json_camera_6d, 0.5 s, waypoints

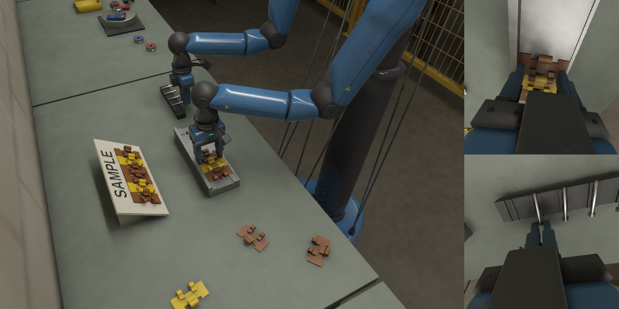R -172 -204 1272, 0 70 71, -45 -64 63, 9. L -71 5 1045, 0 71 70, 89 -32 32, 58. Base. Camera 797, 0 -70 -71
{"right": {"position": [-0.172, -0.204, 1.272], "rotation": [-0.895, 0.318, -0.314, -0.447, -0.640, 0.625], "gripper": 0.009}, "left": {"position": [-0.071, 0.005, 1.045], "rotation": [-0.449, -0.628, 0.635, 0.893, -0.317, 0.319], "gripper": 0.058}, "base": [0.000, 0.000, 0.000]}

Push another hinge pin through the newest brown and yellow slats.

{"right": {"position": [-0.167, -0.212, 1.253], "rotation": [-0.894, 0.318, -0.314, -0.447, -0.637, 0.628], "gripper": 0.000}, "left": {"position": [-0.063, -0.004, 1.025], "rotation": [-0.449, -0.628, 0.636, 0.893, -0.316, 0.319], "gripper": 0.058}, "base": [0.000, 0.000, 0.000]}
